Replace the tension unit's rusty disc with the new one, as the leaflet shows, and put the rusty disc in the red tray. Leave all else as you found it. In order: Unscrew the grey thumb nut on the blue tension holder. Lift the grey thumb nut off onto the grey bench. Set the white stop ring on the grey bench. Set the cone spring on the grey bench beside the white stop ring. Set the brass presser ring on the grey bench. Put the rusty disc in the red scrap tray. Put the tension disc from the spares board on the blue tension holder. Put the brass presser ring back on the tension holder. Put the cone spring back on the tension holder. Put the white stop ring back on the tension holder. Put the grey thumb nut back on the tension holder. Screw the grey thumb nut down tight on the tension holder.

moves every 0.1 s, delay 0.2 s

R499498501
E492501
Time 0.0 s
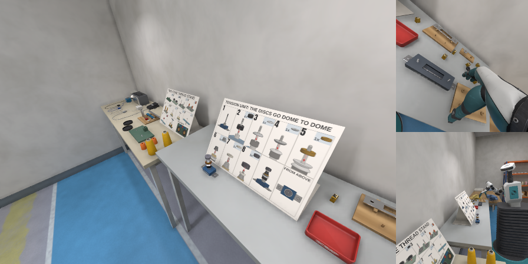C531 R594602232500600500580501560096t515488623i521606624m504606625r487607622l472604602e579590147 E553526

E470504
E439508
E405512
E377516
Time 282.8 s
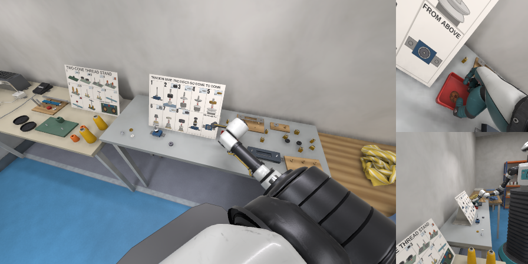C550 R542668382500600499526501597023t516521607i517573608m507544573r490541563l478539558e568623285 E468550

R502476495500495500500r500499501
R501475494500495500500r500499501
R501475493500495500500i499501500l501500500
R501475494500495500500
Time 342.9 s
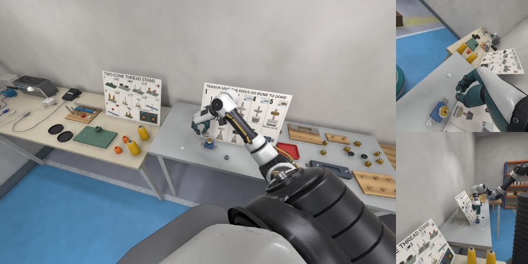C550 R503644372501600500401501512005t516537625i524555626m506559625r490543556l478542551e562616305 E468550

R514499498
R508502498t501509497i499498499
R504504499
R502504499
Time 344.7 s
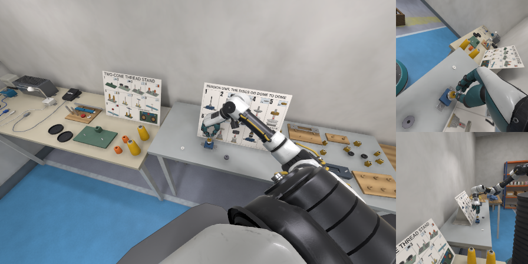C550 R513647371500600500401500512005t515536625i524555625m506559625r490543556l478542551e577608303 E468550

R499501500
R500502499
R500502499
R499503499
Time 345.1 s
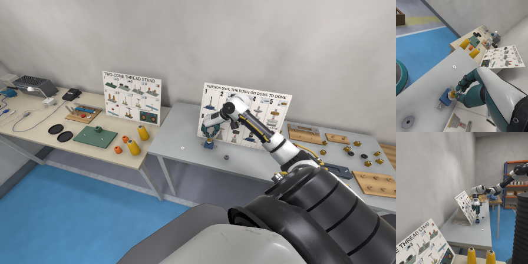C550 R513648372501600500401501512005t515536625i524555625m506559625r490543556l478542551e576608303 E468550

R498502499
R498502499
R499502499
R499502499
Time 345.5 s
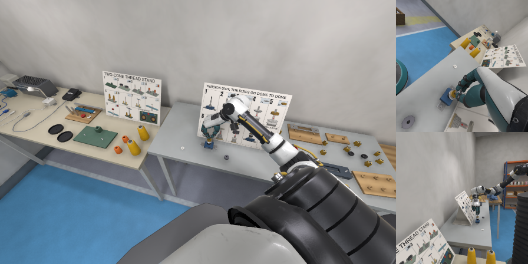C550 R513650372501600500401501512005t515536625i524555625m506559625r490543556l478542551e575609302 E468550

R500502499
R500502500
R499502500
R499501500
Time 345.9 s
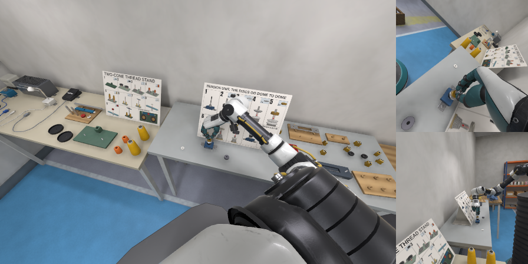C550 R513651371500600500401500512005t515536625i524555625m506559625r490543556l478542551e575610302 E468550

R499500499
hold
R499499499
hold
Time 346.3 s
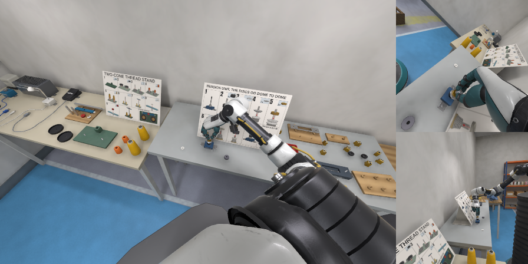C550 R513652372500600500401501512006t516536625i524555625m506559625r490543556l478542551e574611302 E468550

R499499499
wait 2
R499500499
R499501499
R499502499
R499502500
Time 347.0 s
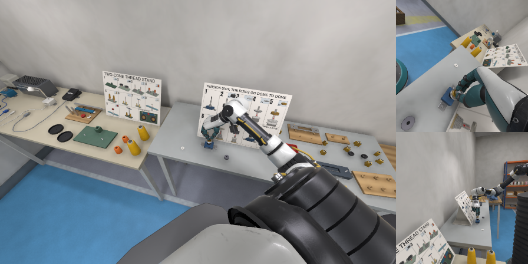C550 R513653371501600500401501512006t516536625i524555625m506559625r490543556l478542551e574611302 E468550

R499502500
R499502500
R499501499
R499501499t500506498i500498499m500495497
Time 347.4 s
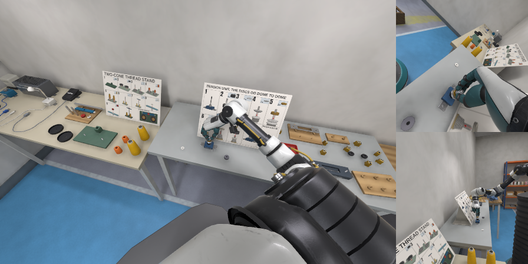C550 R513654372501600500401501512006t516536625i524555625m506559625r490543556l478542551e573612301 E468550

Rt500502499i500499500m500498499
Rt500499500i500501500m500501500
Rt500497500i500504500m500504501
Rt500496500i500506500m500506500
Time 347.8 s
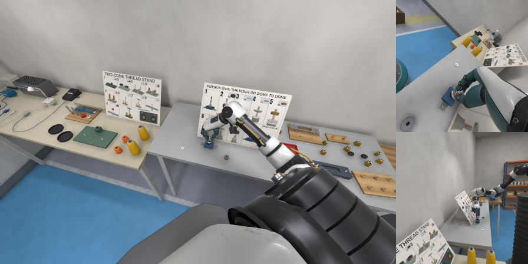C550 R513655372500600500401500512007t516535625i524555625m506559625r490543556l478542551e573612301 E468550

Rt500487500i500517500m500515500r500498503l501498503
Rt500489500m500510500r500499503l500499503
Rt500493500i500509500m500505500r500498506l501498505
Rr500499503l500499503
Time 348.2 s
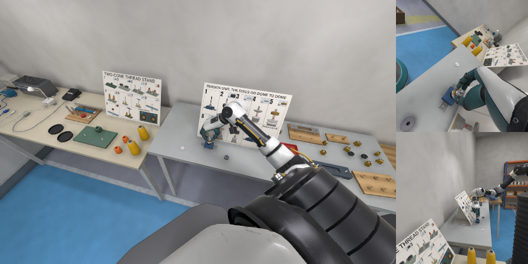C550 R513655371501600500401501512026t515527625i524566625m506570625r490542557l478541552e573612301 E468550

hold
Rr500500502l500500502
hold
Rr500500502
Rr500500502l500500502
Rr500500502
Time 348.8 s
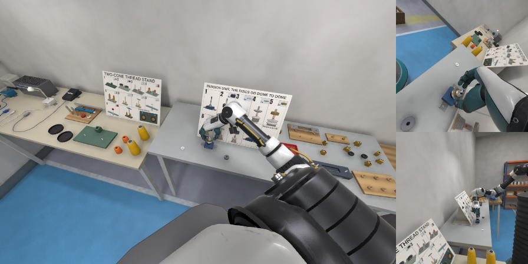C550 R513655372501600500401501512034t515522625i524571625m506571625r490541563l478540557e573612301 E468550

hold
Rr500499502l501500501
R500498499r500499501
R500497499
R499495499
R499493499
R499491500
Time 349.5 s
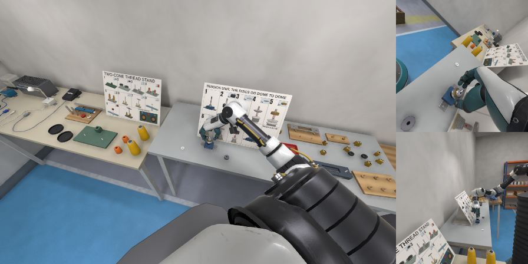C550 R513655371501600500401501512034t515522625i524571625m506571625r490540566l479539560e574612301 E468550

R499488500t500499500i500501500
R498484499
R498483499m500501500
R498485499
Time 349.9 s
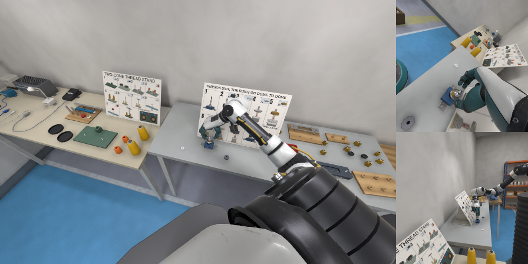C550 R513652372500600500401501512034t515522625i524571625m506571625r490540566l479539560e575610302 E468550

R494489499t500497500i500503500m500503500
R489492499500501500500
R481495499500502500500t500495500i500505500m500505500
R474497498
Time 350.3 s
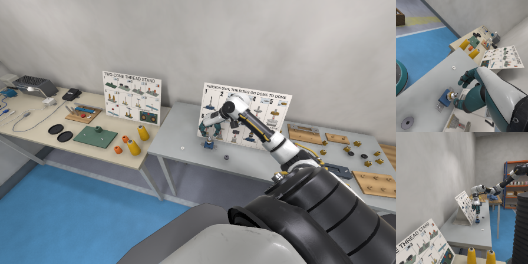C550 R512646372501600500401501512036t515521625i524573625m506573625r490540566l479539560e576608303 E468550

R472498498500502500500t500495500i500504500m500504500
R474498499
R481498499
R490499499m500501500
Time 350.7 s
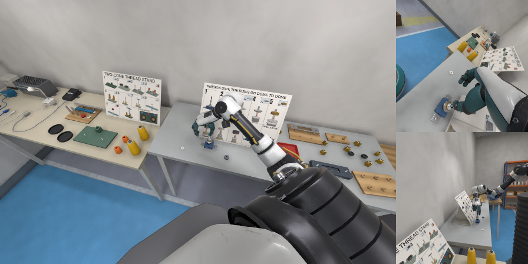C550 R503645371500600500401500515046t515516625i524578625m506578625r490540566l479539560e565615303 E468550

R497499499
R500499499501501500500
hold
hold
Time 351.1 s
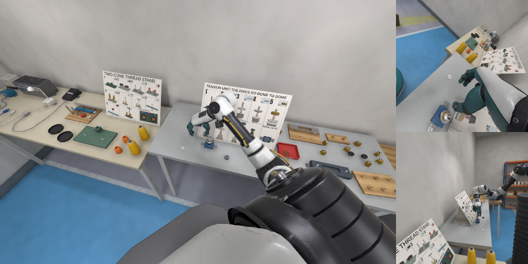C550 R499645371500600500401501515050t515514625i524579625m506579625r490540566l479539560e559619303 E468550

R499498499
Rt500498500i499504501m500495498
Rt500490501i496513502m499479488
Rt500481500i494521500m499467469
Rt500478498i494520497m500472460
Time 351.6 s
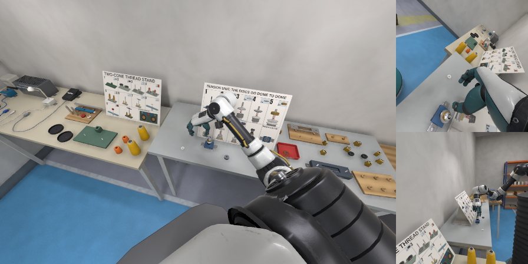C550 R499645371500600500401500516051t515514625i524580626m506578625r490540566l479539560e559619303 E468550

Rt500484497i494513496m501486467
Ri497505498m501499482
Rm500499491
Rm500499495
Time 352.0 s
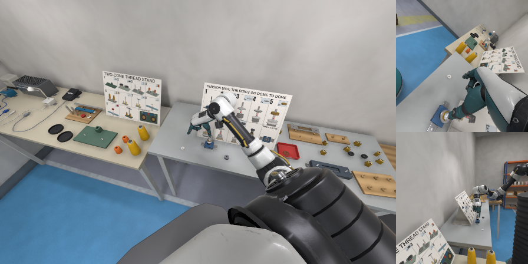C550 R499645372500600500401500516066t515491624i517602625m506544584r490540566l479539560e559619303 E468550

Rm500499497
hold
Rt500504502i499498501
R494501499i499497501
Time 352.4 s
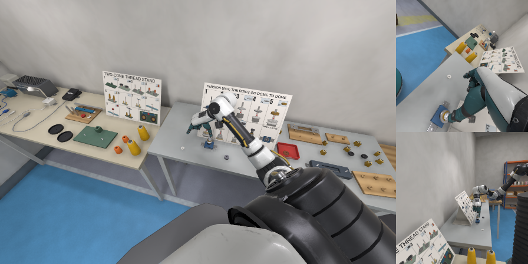C550 R499645372500600500401500516071t515488623i515604624m506544574r490540566l479539560e559619303 E468550

R487505498t500506502i500498501
R480509497500501500500t500507501i500494501
R477510498500502499500t500508500i500493500
R476512497t500510499i500491500
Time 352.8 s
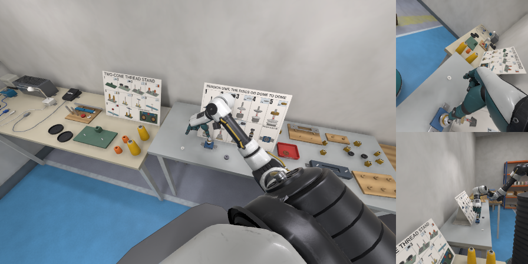C550 R496647371500600500401500516064t515493625i515601625m506544574r490540566l479539560e556620303 E468550

R476514497500501500500t500509494
R477516497500501500500t500510488i500491490
R478516497t500506490i500490486
R479518496501501500500t501510487i501490483
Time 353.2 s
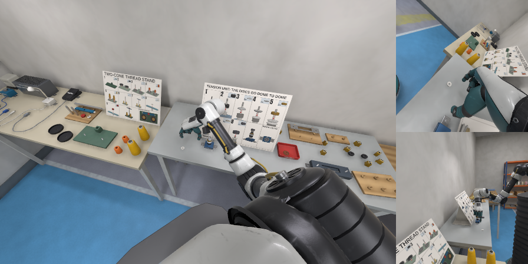C550 R487653371501600500402501518046t515506622i515590626m506544574r490540566l479539560e543626300 E468550

R482519496i501491490
R485520496t500508495i500498499
R487520497t500502499i500500502m500500499r500500499l500500499
R492517498t501505499i501495499m501500500r500501500l500499500
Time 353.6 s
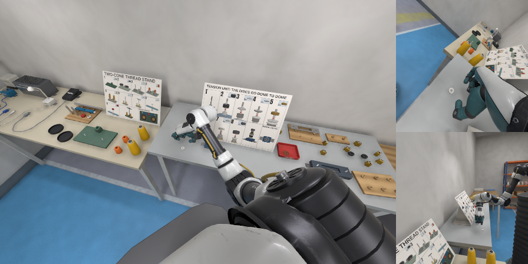C550 R479661370501600500402501519028t516517608i516576608m506544574r490540566l479539560e533628297 E468550

R496513499i501495497m500500501r500500501
R499508499i500499498m500500501r500500501
R499505499i500498500
R500503498t500501500
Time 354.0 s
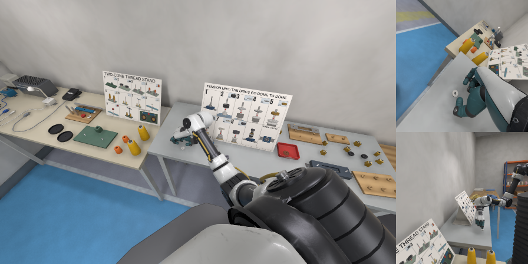C550 R476668370501600500402501519021t517522606i517572608m506544575r490540566l479539560e529629295 E468550

Rt499497500i500499499
R499500498t500501499i501496498m500500498r500500498l500501499
R499499499t500499500i500499500m500500499r500500499l500501500
Rt500503500i500497500m500500499r500500499l500500499
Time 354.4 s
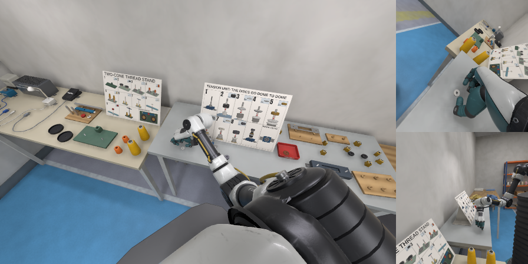C550 R476669369501600500402501519021t517522606i517571607m506544575r490540566l479539560e529630294 E468550

Rt500500501i500501501
Rt500501500m500500501r500500501l500500501
Rl500500501
R500500499
R500502499
R500503499
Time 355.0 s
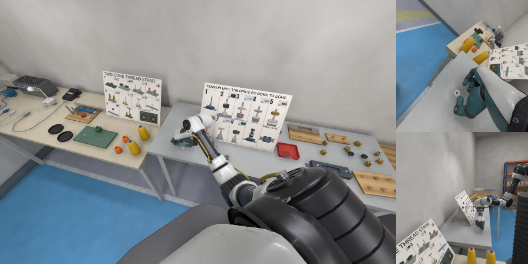C550 R476669369501600500402501519018t517524606i517570608m506544574r490540566l479539560e529630294 E468550

R500504499
R500505498
R500505498
R499505499
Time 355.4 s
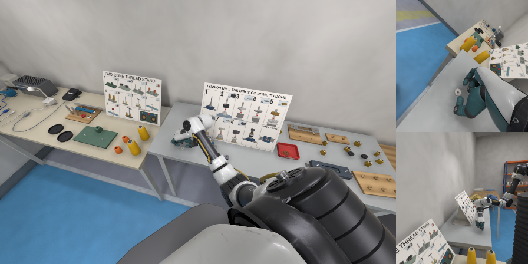C550 R477671370501600500402501519018t517524606i517570608m506544574r490540566l479539560e529630294 E468550

R499504499
R499504499
R500503499
hold
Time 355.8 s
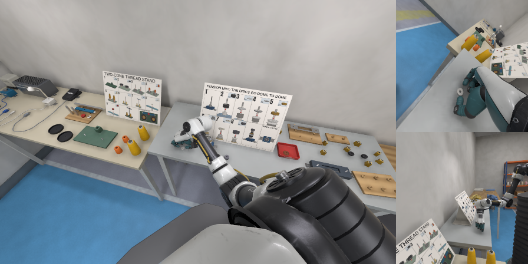C550 R476674369501600500402501519018t517524606i517570608m506544574r490540566l479539560e528630293 E468550

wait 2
Rt500505500i500495500
hold
Rt501504500i501495500
Ri501495500
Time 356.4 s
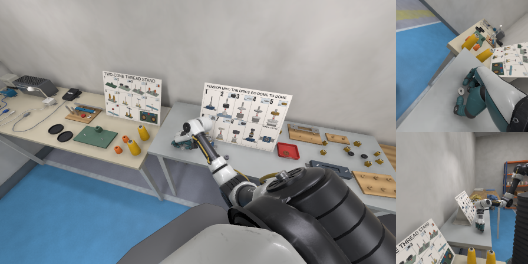C550 R477675369501600500402501519017t517525606i517569608m506544574r490540566l479539560e528630293 E468550

Rt501501500i501495500
Rt500502500i500495500
Rt500503500i500495500
Rt499504500i500495500
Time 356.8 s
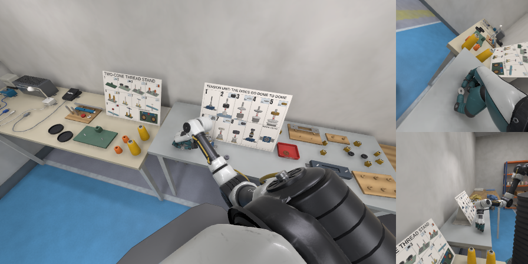C550 R477675369501600500402501519009t518529606i518562608m506544574r490540566l479539560e528630293 E468550

Rt500499500i500499500
Rt500502499i500497498m500500498r500500499l500500499
Rt501503498i501496497m500500497r500500497l501500497
Rt501505498i501496498m500500497
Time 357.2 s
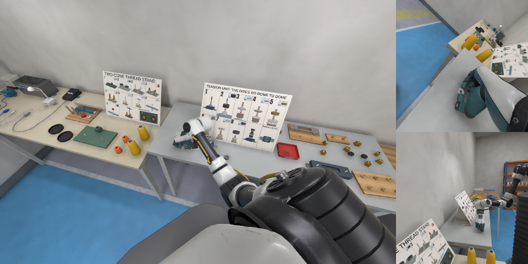C550 R476675369501600500402501519006t517530607i518559609m506544574r490540566l479539560e528630293 E468550

Rm500500497r500500497
Rm500500497r500500497l500500497
Rm500500497
Rm500500497r500500497
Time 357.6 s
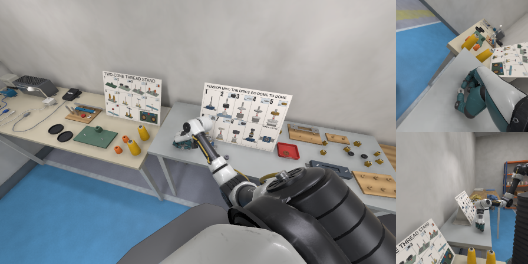C550 R477675370501600500402501519005t518532607i518560608m506544571r490540563l479539557e528630293 E468550

Rm500500497r500501497l500501498
hold
Rt499503498m500501498
Rm500501498r500501499l500501499
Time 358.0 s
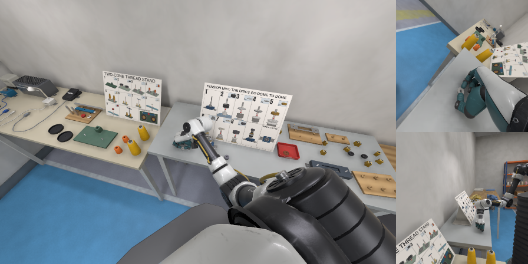C550 R477675370501600500402501519005t518532607i518560608m506544567r490540560l479539554e528630293 E468550

hold
hold
hold
hold
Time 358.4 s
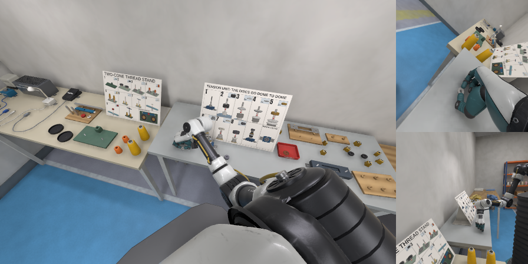C550 R477675369501600500402501519006t518532607i518560608m506545565r490542558l478541553e528630293 E468550

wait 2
R499498499
R499497500
R499495500
R499494499
R500493499
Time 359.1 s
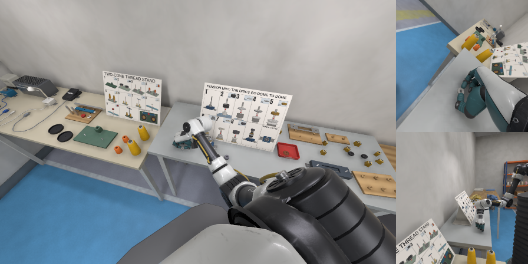C550 R476674369501600500402501519006t518532607i518560609m506545564r490542558l478541552e528630293 E468550

R500494498
R500494499
R499495499
hold
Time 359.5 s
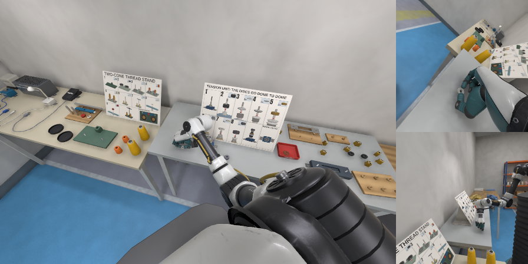C550 R477672369501600500402501519006t518532607i518560609m506545564r490542558l478541552e529630294 E468550

hold
hold
R500494499
R501488499
R502484500
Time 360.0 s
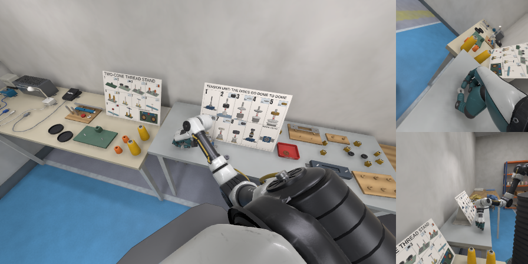C550 R476672369501600500402501519006t518532607i518560609m506545564r490542558l478541552e529630294 E468550

R502483500
R503483500
R505481501
R508480501
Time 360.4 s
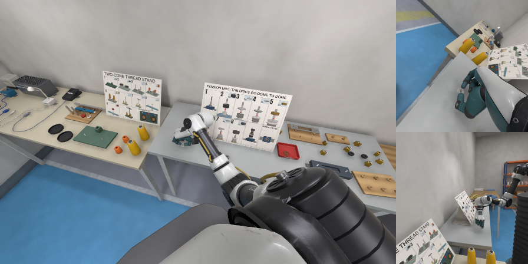C550 R477666370501600501402501519006t518532607i518560609m506545564r490542558l478541552e530629295 E468550

R511478501
R516478501
R521479502
R525480503
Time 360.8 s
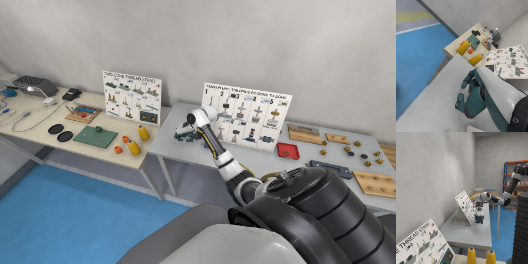C550 R481659370501600501402501519006t518532607i518560609m506545564r490542558l478541552e534628297 E468550

R528481503499500500500
R529484502
R530487502
R532490503
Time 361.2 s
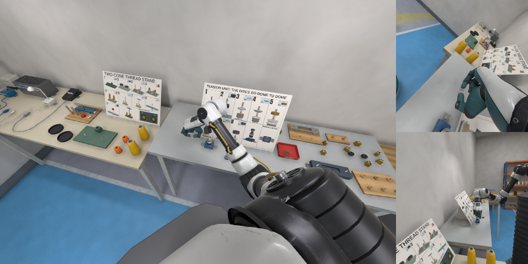C550 R491651372501600500402501519006t518532607i518560609m506545564r490542558l478541552e546625300 E468550

R534492503
R534494502
R529496501
R520499500
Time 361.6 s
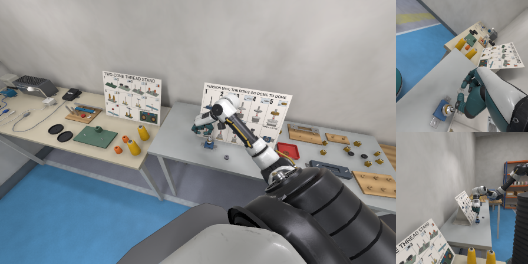C550 R504648373501600500402501519006t518532607i518560609m506545564r490542558l478541552e563618302 E468550

R511502500
R505504499
R502505499
R500505499
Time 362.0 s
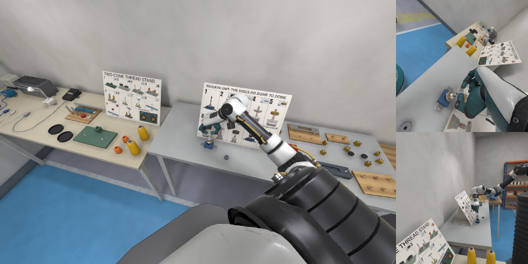C550 R512648373501600500402501519006t518532607i518560609m506545564r490542558l478541552e574610302 E468550

R500505500
R499503499
R499502499
R499501499
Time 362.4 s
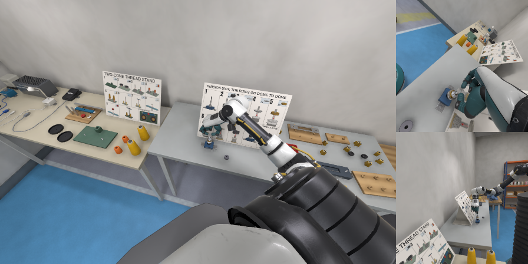C550 R512651373501600500402501519006t518532607i518560609m506545564r490542558l478541552e574611302 E468550

R500501499
hold
hold
R499499499
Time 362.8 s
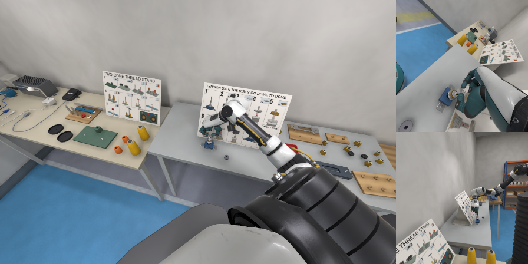C550 R512652373501600500402501519006t518532607i518560609m506545564r490542558l478541552e574611301 E468550

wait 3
R499499499
R499500499
hold
R500500500
R500501500
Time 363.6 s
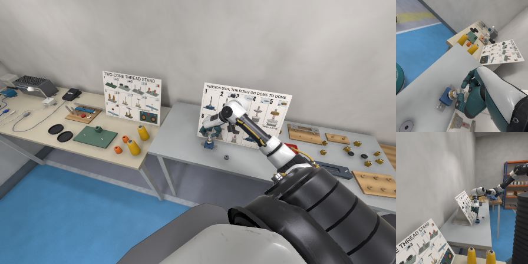C550 R512652373501600500402501519006t518532607i518560609m506545564r490542558l478541552e574611301 E468550

R500501499
R499501499
R499501499
R499501499
